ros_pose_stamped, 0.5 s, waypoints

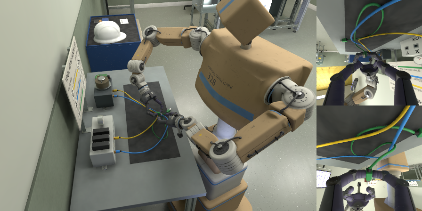R 271 -251 88, -20 73 -65, -96 -27 0, 7, tips 0 -13 129, 0 11 130. L 280 -184 135, 11 -88 -46, 99 12 0, 36, tips 0 26 146, 0 -26 147. Base. Camera 696 582 975, -34 -67 -66, -89 46 -1
right_pose: {position: {x: 0.2714, y: -0.2509, z: 0.0879}, orientation: {x: -0.723, y: 0.550, z: 0.333, w: 0.252}}
right_gripper: {position: 0.0074}
right_thumb: {thumb_x: 0.0000, thumb_y: -0.0129, thumb_z: 0.1292}
right_index: {index_x: 0.0000, index_y: 0.0111, index_z: 0.1302}
left_pose: {position: {x: 0.2795, y: -0.1841, z: 0.1350}, orientation: {x: 0.565, y: 0.640, z: -0.345, w: 0.390}}
left_gripper: {position: 0.0358}
left_thumb: {thumb_x: 0.0000, thumb_y: 0.0263, thumb_z: 0.1463}
left_index: {index_x: 0.0000, index_y: -0.0261, index_z: 0.1466}
base: {forward: 0.0000, left: 0.0000, turn_left: 0.000}

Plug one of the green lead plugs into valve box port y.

right_pose: {position: {x: 0.2875, y: -0.2473, z: 0.0928}, orientation: {x: -0.676, y: 0.593, z: 0.326, w: 0.290}}
right_gripper: {position: 0.0000}
right_thumb: {thumb_x: 0.0000, thumb_y: -0.0059, thumb_z: 0.1252}
right_index: {index_x: 0.0000, index_y: -0.0024, index_z: 0.1222}
left_pose: {position: {x: 0.2827, y: -0.2028, z: 0.1239}, orientation: {x: 0.564, y: 0.639, z: -0.347, w: 0.392}}
left_gripper: {position: 0.0365}
left_index: {index_x: 0.0000, index_y: -0.0263, index_z: 0.1467}
base: {forward: 0.0001, left: 0.0002, turn_left: 0.000}
